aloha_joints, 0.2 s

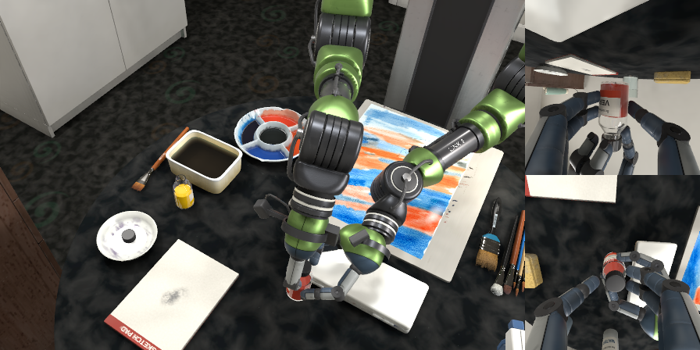R joints -23 29 78 -9 -68 -166, 664 4 144, 0 0 -100, -99 -16 0, 36, tips 0 -27 145, 12 27 146, -12 26 146. L joints -23 3 82 -68 -30 -30, 657 3 97, 76 -55 -34, 59 81 0, 31, tips 0 26 145, 12 -22 146, -12 -22 145. Torso joints 623. Camera 1043 170 835, -56 -36 -75, -54 84 0
[-0.398, 0.049, 1.433, -1.190, -0.522, -0.520, 0.25, 0.000, 0.026, 0.145, 0.012, -0.022, 0.146, -0.012, -0.022, 0.145, -0.395, 0.510, 1.355, -0.164, -1.184, -2.896, 0.28, 0.000, -0.027, 0.145, 0.012, 0.027, 0.146, -0.012, 0.026, 0.146, 0.623]

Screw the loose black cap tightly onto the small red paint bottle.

[-0.397, 0.049, 1.433, -1.189, -0.522, -0.521, 0.13, 0.000, -0.009, 0.129, 0.012, 0.007, 0.133, -0.012, 0.007, 0.131, -0.395, 0.510, 1.355, -0.164, -1.184, -2.896, 0.22, 0.000, -0.023, 0.145, 0.012, 0.023, 0.146, -0.012, 0.021, 0.146, 0.623]
